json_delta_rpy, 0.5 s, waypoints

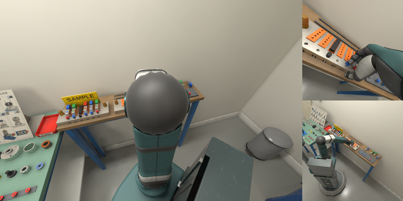R 347 -300 66, 0 0 -100, 66 -75 0, 26, tips 15 26 125, 24 67 125, 6 67 126. Base. Head -53 44. Camera -10 107 600, 43 -57 -69, -80 -60 0

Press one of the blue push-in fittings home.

{"arm": {"position": {"x": -2.1, "y": 0.3, "z": -15.7}, "rotation": {"roll": 0.0, "pitch": 0.2, "yaw": -0.1}, "thumb": {"thumb_x": 0.0, "thumb_y": 0.1, "thumb_z": 0.0}, "index": {"index_x": 0.0, "index_y": 0.0, "index_z": 1.0}, "middle": {"middle_x": 0.0, "middle_y": 0.7, "middle_z": 0.0}}}
